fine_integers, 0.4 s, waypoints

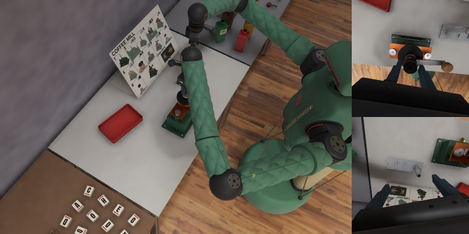R 716 -188 247, 0 0 -100, 0 100 0, 110. L 713 69 248, 0 0 -100, -48 -88 0, 44. Camera 691 897 1384, 4 -51 -86, -99 -15 4
71584,-18823,24724,-9,-31398,13,11000,71294,6942,24762,-30416,7790,10,4355

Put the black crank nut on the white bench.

71612,-18831,24712,-4,-31406,27,11000,71294,6956,24738,-30428,7760,13,2264
